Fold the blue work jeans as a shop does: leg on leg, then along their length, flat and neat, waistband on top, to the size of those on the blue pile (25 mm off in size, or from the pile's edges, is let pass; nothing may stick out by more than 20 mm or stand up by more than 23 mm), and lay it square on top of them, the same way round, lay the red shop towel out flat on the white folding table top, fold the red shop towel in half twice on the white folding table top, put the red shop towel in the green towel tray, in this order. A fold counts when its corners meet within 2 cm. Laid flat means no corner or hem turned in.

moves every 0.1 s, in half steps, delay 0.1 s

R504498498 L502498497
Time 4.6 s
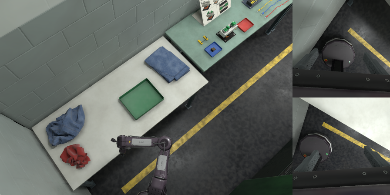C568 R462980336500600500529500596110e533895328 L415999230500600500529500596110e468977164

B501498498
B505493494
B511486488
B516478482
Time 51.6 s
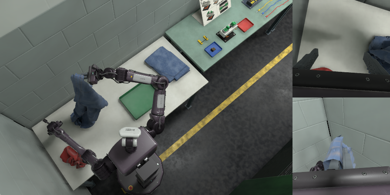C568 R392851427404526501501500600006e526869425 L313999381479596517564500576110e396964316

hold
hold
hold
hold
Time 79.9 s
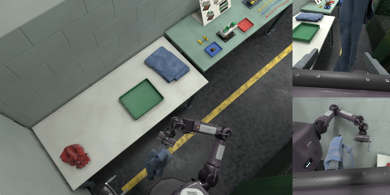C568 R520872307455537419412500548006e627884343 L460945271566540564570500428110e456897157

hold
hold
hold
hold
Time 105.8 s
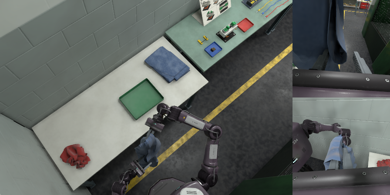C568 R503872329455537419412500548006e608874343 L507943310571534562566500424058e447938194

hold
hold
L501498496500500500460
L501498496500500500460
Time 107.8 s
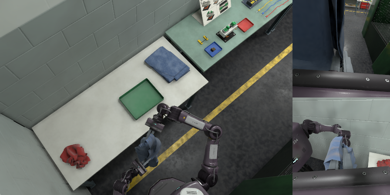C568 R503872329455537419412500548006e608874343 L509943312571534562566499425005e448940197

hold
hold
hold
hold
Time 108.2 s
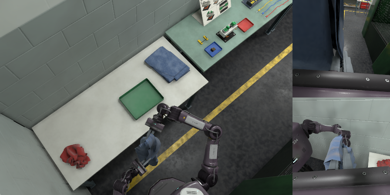C568 R503872329455537419412500548006e608874343 L509943312571534562566499425005e448940197

hold
hold
hold
hold
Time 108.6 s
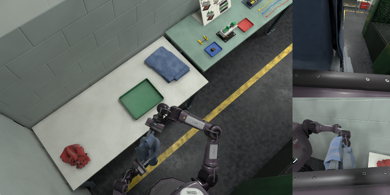C568 R503872329455537419412500548006e608874343 L509943312571534562566499425005e448940197

hold
hold
hold
hold
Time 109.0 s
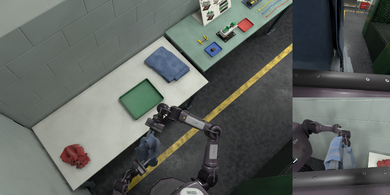C568 R503872329455537419412500548006e608874343 L509943312571534562566499425005e448940197

hold
hold
hold
hold
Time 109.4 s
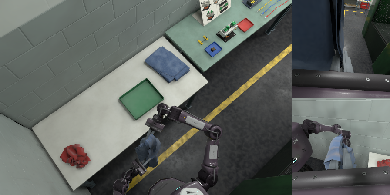C568 R503872329455537419412500548006e608874343 L509943312571534562566499425005e448940197

hold
hold
hold
hold
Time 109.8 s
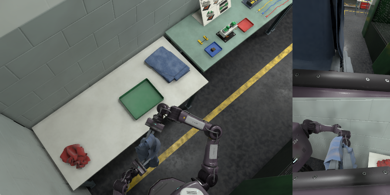C568 R503872329455537419412500548006e608874343 L509943312571534562566499425005e448940197

hold
hold
hold
hold
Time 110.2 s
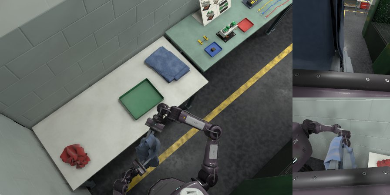C568 R503872329455537419412500548006e608874343 L509943312571534562566499425005e448940197

hold
hold
hold
hold
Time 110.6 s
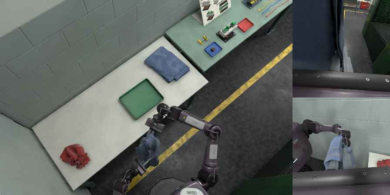C568 R503872329455537419412500548006e608874343 L509943312571534562566499425005e448940197

hold
hold
hold
hold
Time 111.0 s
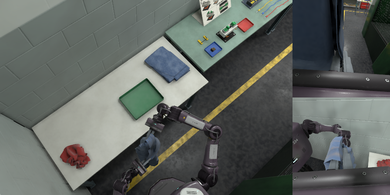C568 R503872329455537419412500548006e608874343 L509943312571534562566499425005e448940197

hold
hold
hold
hold
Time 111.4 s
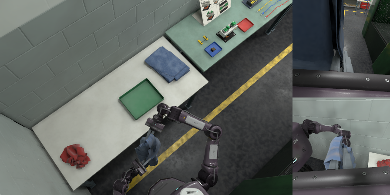C568 R503872329455537419412500548006e608874343 L509943312571534562566499425005e448940197

hold
hold
hold
hold
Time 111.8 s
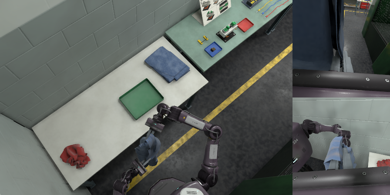C568 R503872329455537419412500548006e608874343 L509943312571534562566499425005e448940197

hold
hold
hold
hold
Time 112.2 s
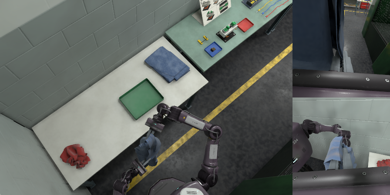C568 R503872329455537419412500548006e608874343 L509943312571534562566499425005e448940197

hold
hold
hold
hold
hold
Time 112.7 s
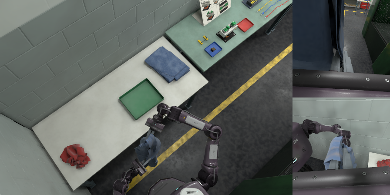C568 R503872329455537419412500548006e608874343 L509943312571534562566499425005e448940197

hold
hold
hold
hold
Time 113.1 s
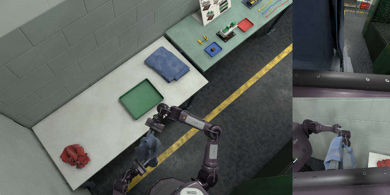C568 R503872329455537419412500548006e608874343 L509943312571534562566499425005e448940197

hold
hold
hold
hold
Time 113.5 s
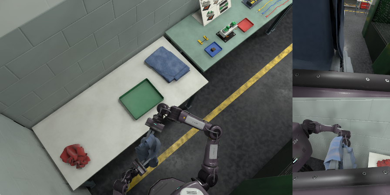C568 R503872329455537419412500548006e608874343 L509943312571534562566499425005e448940197

hold
hold
hold
hold
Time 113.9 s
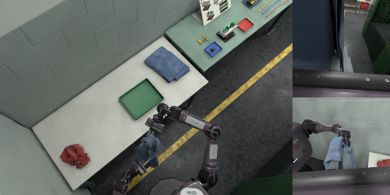C568 R503872329455537419412500548006e608874343 L509943312571534562566499425005e448940197

hold
hold
hold
hold
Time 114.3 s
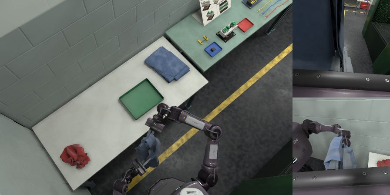C568 R503872329455537419412500548006e608874343 L509943312571534562566499425005e448940197

hold
hold
hold
hold
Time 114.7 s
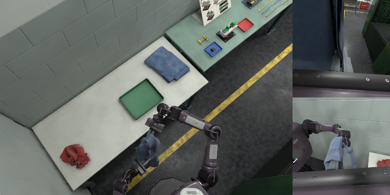C568 R503872329455537419412500548006e608874343 L509943312571534562566499425005e448940197

hold
hold
hold
hold
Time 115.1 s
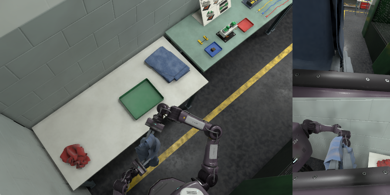C568 R503872329455537419412500548006e608874343 L509943312571534562566499425005e448940197

hold
hold
hold
hold
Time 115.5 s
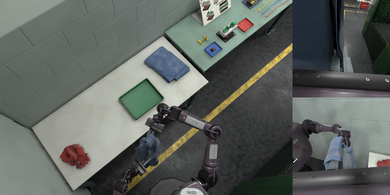C568 R503872329455537419412500548006e608874343 L509943312571534562566499425005e448940197

hold
hold
hold
hold
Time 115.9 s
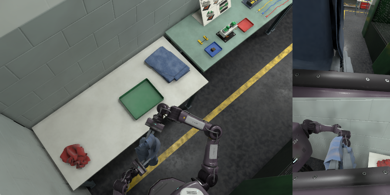C568 R503872329455537419412500548006e608874343 L509943312571534562566499425005e448940197

hold
hold
hold
hold
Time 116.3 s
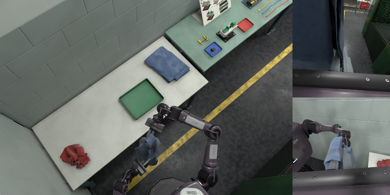C568 R503872329455537419412500548006e608874343 L509943312571534562566499425005e448940197

hold
hold
hold
hold
